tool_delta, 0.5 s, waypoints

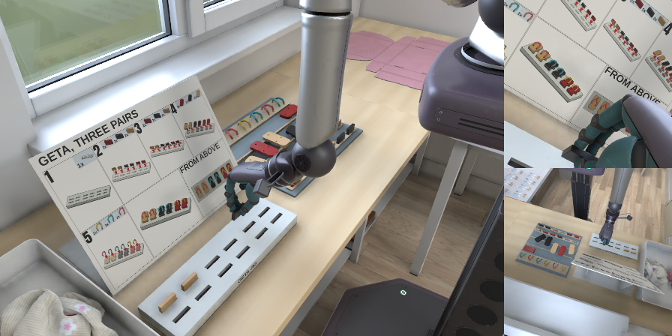R -27 614 656, -19 98 3, -77 -16 62, 3, tips 14 37 124, 23 55 126, 6 56 125, -10 43 56, -22 42 51. Base. Camera 703, 0 61 79, 100 0 0

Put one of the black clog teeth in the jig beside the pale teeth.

R599480520495504501497t502512496i499494498m500495498r500500500l500500500 B500500500
